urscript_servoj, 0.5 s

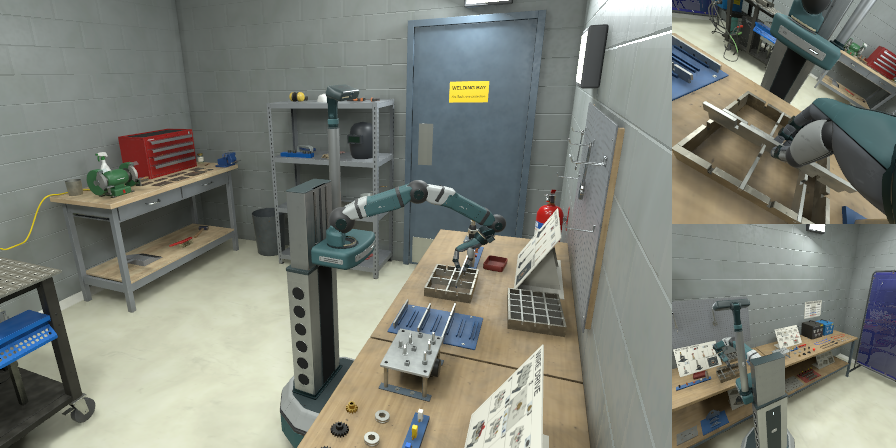R joints -22 62 56 102 -157, 546 170 93, 0 -26 -97, -100 -7 2, 1, tips 15 39 124, 21 55 125, 4 55 124. Torso joints 639. Base. Camera 895 -1626 900, -44 84 -32, 89 46 -3
servoj([-0.3895, 1.0906, 0.9836, 1.7767, -2.7331])
rq_move(253)
set_thumb([0.015, 0.039, 0.124])
set_index([0.021, 0.055, 0.125])
set_middle([0.004, 0.055, 0.124])
set_torso([0.639])
set_base([0.000, 0.000, 0.0000])

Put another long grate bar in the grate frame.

servoj([-0.3921, 1.0990, 0.9629, 1.7852, -2.7352])
rq_move(255)
set_thumb([0.016, 0.053, 0.119])
set_index([0.020, 0.044, 0.120])
set_middle([0.004, 0.049, 0.121])
set_base([0.000, 0.000, -0.0003])
